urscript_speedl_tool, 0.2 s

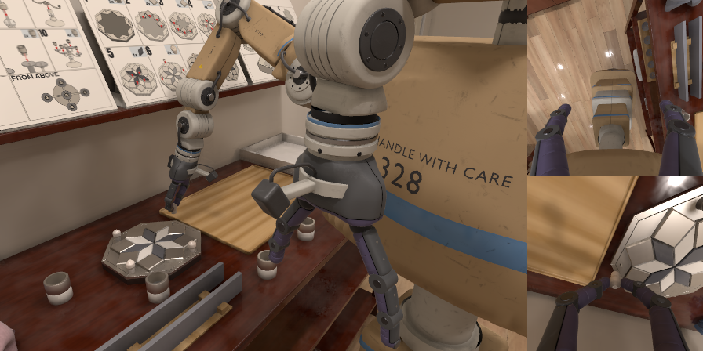R -231 440 810, -31 95 8, -25 0 -97, 13, tips 0 -15 146, 0 15 146. L 66 244 279, 0 100 0, -64 0 77, 126, tips 0 75 146, 0 -74 147. Base. Camera 1276, 0 40 92, 100 -1 0

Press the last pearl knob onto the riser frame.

speedl(in_tool([0.008, 0.035, 0.029, -0.01, -0.01, -0.01]), a=5) # right
rq_move(255) # right
set_thumb([0.000, 0.000, 0.000]) # right
set_index([0.000, 0.000, 0.000]) # right
speedl(in_tool([0.000, 0.000, 0.000, 0.00, 0.00, 0.00]), a=5) # left
rq_move(0) # left
set_thumb([0.000, 0.000, 0.000]) # left
set_index([0.000, 0.000, 0.000]) # left
set_base([0.000, 0.000, 0.00])
